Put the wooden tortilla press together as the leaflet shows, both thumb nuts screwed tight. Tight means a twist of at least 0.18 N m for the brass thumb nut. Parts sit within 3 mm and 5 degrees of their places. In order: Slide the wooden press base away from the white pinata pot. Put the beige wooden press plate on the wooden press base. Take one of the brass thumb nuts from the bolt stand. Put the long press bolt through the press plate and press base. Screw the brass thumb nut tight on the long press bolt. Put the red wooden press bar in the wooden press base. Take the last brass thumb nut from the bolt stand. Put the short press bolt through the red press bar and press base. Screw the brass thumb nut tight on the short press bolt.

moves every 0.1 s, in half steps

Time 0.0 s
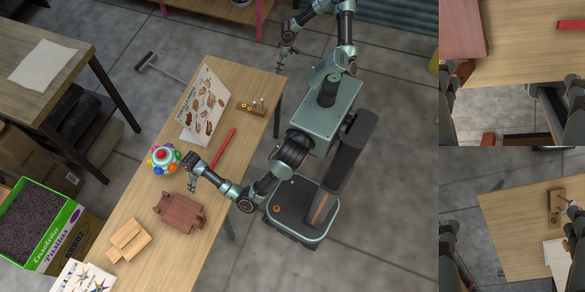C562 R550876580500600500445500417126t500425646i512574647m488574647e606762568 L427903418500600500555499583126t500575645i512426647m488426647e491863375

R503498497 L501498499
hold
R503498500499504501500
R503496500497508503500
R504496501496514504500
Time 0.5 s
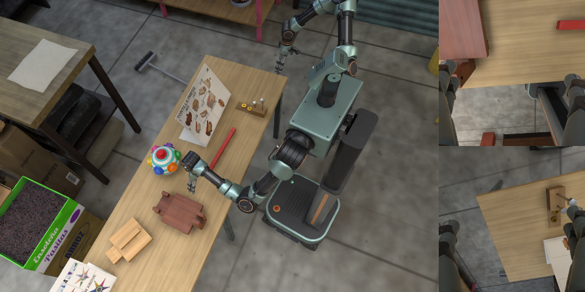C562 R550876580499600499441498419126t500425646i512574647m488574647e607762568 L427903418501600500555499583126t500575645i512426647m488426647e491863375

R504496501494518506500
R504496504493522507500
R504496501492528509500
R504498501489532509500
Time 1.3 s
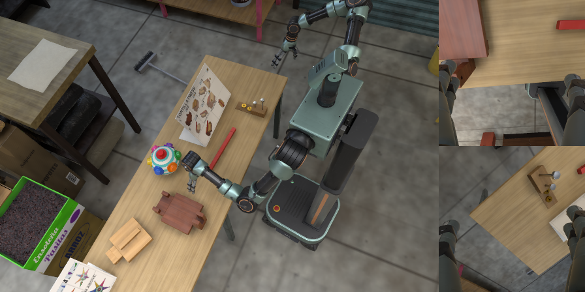C562 R549875580481597484414476456126t500425646i512574647m488574647e625777570 L427903418500600500555499583126t500575645i512426647m488426647e491863375

R494502489473542513500
R491502486472544512500
R488502480469542512500
R484502476466540512500e535590490
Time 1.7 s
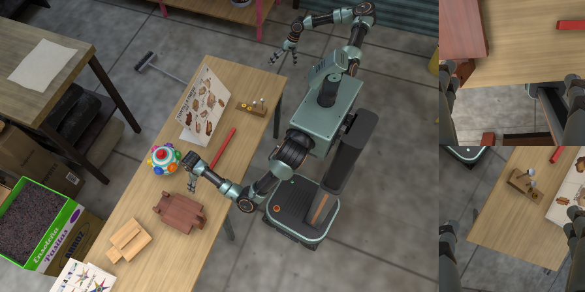C562 R546876578468591474408464486126t500425646i512574647m488574647e635794568 L427903418500600500555499583126t500575645i512426647m488426647e491863375

R480502475465536510500e529588484
R476502471463534509500e521588481
R473500468462532510500e512590481
R471496466462528510500
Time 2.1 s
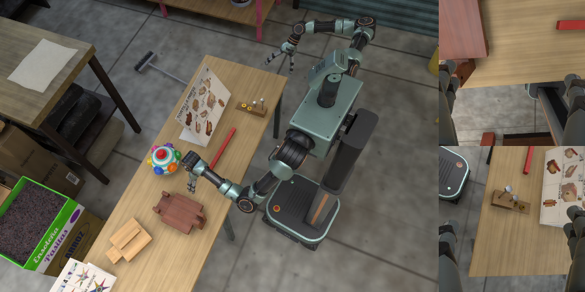C562 R540877572453579461412458520126t500425646i512574647m488574647e640812565 L427903418500600500555499583126t500575645i512426647m488426647e491863375

R470496465463524509500
R467496465465520508500
R467492465466518506500
R468490467468514505500
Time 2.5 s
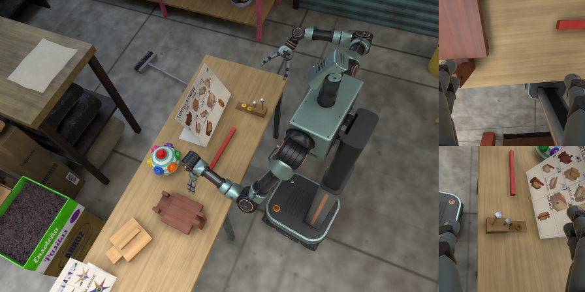C562 R533875565442564450419462545126t500425646i512574647m488574647e638829560 L427903418500600500555499583126t500575645i512426647m488426647e491863375

R471490469470510505500
R474490472473508505500
R477490475477508503500
R481490479483506503500
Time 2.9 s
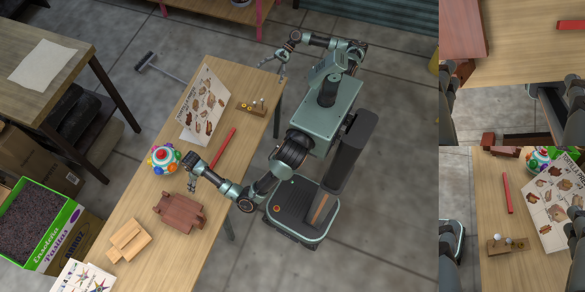C562 R526873559436551442424471558126t500425646i512574647m488574647e634840556 L427903418500600500555499583126t500575645i512426647m488426647e491863375

R487492482486504503500
R493494487490502502500
R497496494
hold
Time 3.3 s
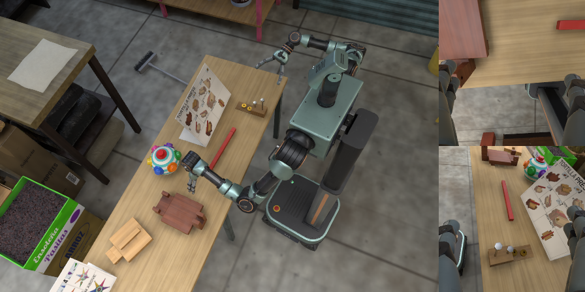C562 R524872557435547440425474560126t500425646i512574647m488574647e633844554 L427903418500600500555499583126t500575645i512426647m488426647e491863375

R501498499
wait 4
R503496497
R504496496
hold
hold
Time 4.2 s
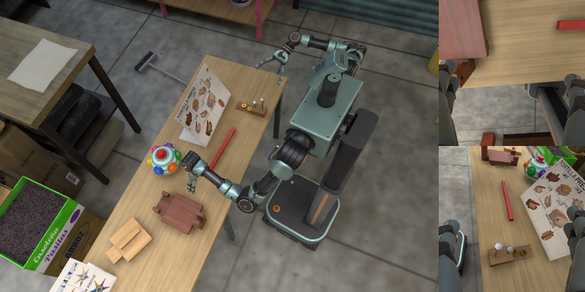C562 R524872556435547440425473560126t500425646i512574647m488574647e633843555 L427903418500600500555499583126t500575645i512426647m488426647e491863375

hold
B500502500
B500512498
B499528496
B498543494
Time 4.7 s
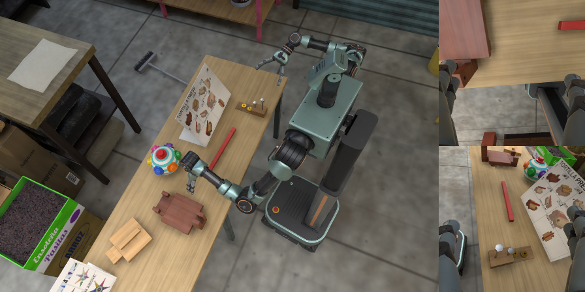C562 R524873555435546440425474561126t500425646i512574647m488574647e631843550 L426902417500600500555500583126t500575645i512426647m488426647e488863371

B498553494
B498557493
B499555493
B499548494
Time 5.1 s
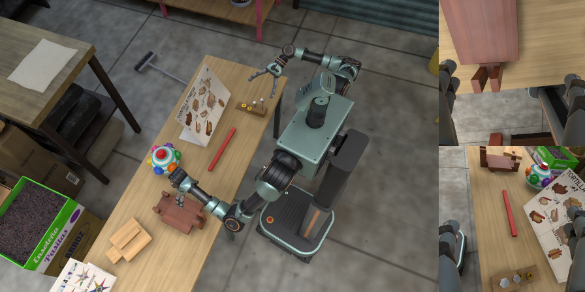C562 R512872532434547442426473562126t500425646i512574647m488574647e621843530 L411903396501600501557499582126t500575645i512426647m488426647e475863353

R509502511499500501500 B499535495
R509502511 B499519497
hold
hold
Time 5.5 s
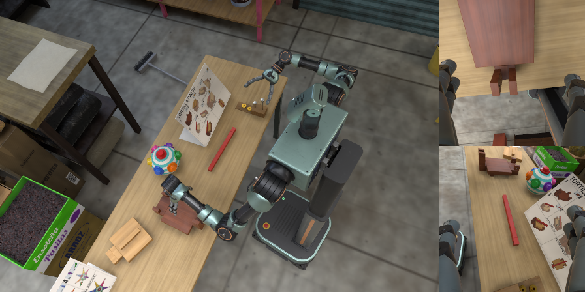C562 R508872525433547442427473563126t500425646i512574647m488574647e617843521 L405903390501600501558499582126t500575645i512426647m488426647e469863346

hold
hold
hold
L497502492500504500500t500499500i500501500m500501500
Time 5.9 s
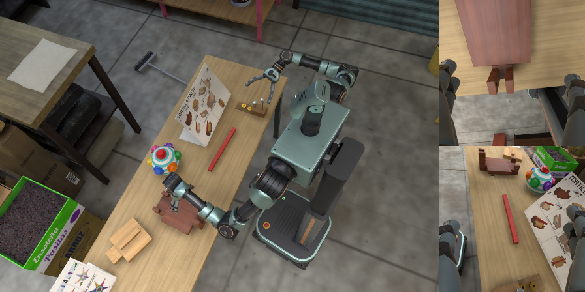C562 R509872527433547442427473563126t500425646i512574647m488574647e617843521 L406903392500600500558500582126t500575645i512426647m488426647e469863346

L504504490500526500500t500497501i500502501m500502501
L513508487500550500500t500491503i500507502m500507502
L517512486500568500500t500495500i500505500m500505500
L518514484500576500500
